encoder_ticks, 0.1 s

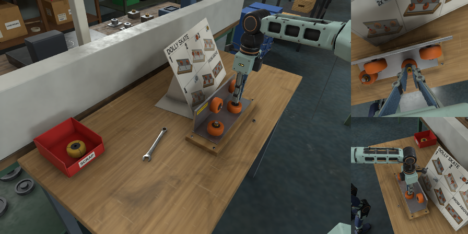R joints -91 -66 -114 60 -57 83 -15, 337 -560 104, 0 0 -100, -35 -94 0, 17. Torso joints 380. Camera 408 220 615, 16 -74 -65, -97 -25 5
1007,1298,748,2735,1398,2992,1876,17,380

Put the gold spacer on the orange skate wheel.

1007,1296,747,2734,1397,2991,1877,10,380
